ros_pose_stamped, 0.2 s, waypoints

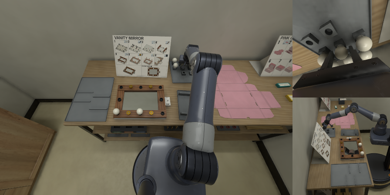R 797 4 848, 41 0 -91, -1 100 0, 50. Base. Camera 10 167 1515, 52 10 -85, 20 -98 0
pose: {position: {x: 0.7969, y: 0.0036, z: 0.8481}, orientation: {x: -0.004, y: 0.978, z: 0.001, w: 0.209}}
gripper: {position: 0.0503}
base: {forward: 0.0000, left: 0.0000, turn_left: 0.000}

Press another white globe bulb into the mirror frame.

pose: {position: {x: 0.7969, y: 0.0044, z: 0.8483}, orientation: {x: -0.003, y: 0.978, z: 0.000, w: 0.209}}
gripper: {position: 0.0103}
base: {forward: 0.0001, left: -0.0002, turn_left: 0.000}
